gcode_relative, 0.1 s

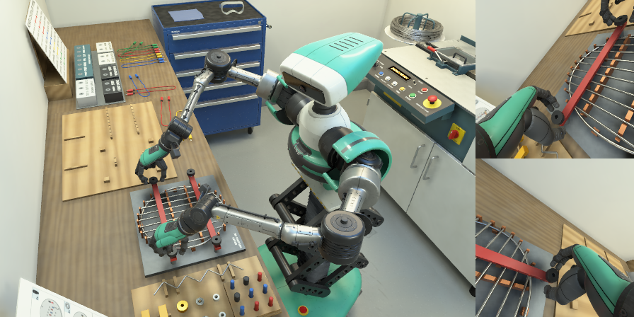R 597 -147 65, 1 0 -100, 98 -22 1, 39, tips 15 19 124, 24 73 125, 6 74 125, -10 41 63, -22 40 56. L 607 172 68, 0 0 -100, -89 46 0, 39, tips 15 -20 125, 24 -74 125, 7 -74 125, -10 -40 63, -21 -39 57. Base. Camera 688 890 965, -28 -73 -63, -94 35 1

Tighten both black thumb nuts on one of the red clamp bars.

T1 G91 G1 X0.6 Y-0.4 Z0.3 A-0.3 B-0.1 C10.8 S39.6
T2 G91 G1 X0.8 Y-0.3 Z-0.8 A0.2 B-0.1 C10.2 S39.1
T2 M100 (ring) 0.2 0.3 1.0
